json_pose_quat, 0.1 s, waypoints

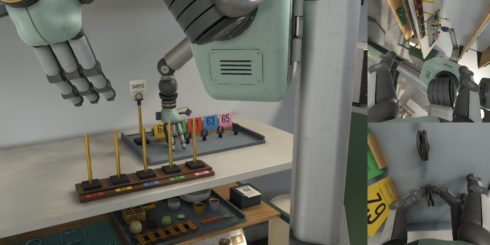R 459 -577 30, 0 0 -100, -69 73 0, 8, tips 0 -13 143, 23 83 144, 0 13 146, -23 79 145. L 206 366 495, 11 -87 -47, 24 -44 87, 126, tips 0 76 145, 23 -74 147, 0 -74 147, -23 -74 147. Base. Camera -89 827 527, 32 -91 -27, -95 -32 -3
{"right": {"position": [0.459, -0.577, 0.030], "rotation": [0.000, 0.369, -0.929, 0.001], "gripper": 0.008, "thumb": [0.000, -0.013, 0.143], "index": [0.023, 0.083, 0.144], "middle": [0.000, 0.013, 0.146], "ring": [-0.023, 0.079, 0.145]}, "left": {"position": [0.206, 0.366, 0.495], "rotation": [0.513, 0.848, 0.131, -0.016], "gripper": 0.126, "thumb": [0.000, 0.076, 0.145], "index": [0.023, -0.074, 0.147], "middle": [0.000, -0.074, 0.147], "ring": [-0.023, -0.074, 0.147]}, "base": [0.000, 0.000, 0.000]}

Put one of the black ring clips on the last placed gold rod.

{"right": {"position": [0.459, -0.577, 0.036], "rotation": [0.002, 0.369, -0.929, -0.004], "gripper": 0.000, "thumb": [0.000, 0.015, 0.127], "index": [0.023, 0.082, 0.144], "middle": [0.000, -0.032, 0.114], "ring": [-0.023, 0.078, 0.145]}, "left": {"rotation": [0.508, 0.851, 0.133, -0.014]}, "base": [0.000, 0.001, 0.000]}
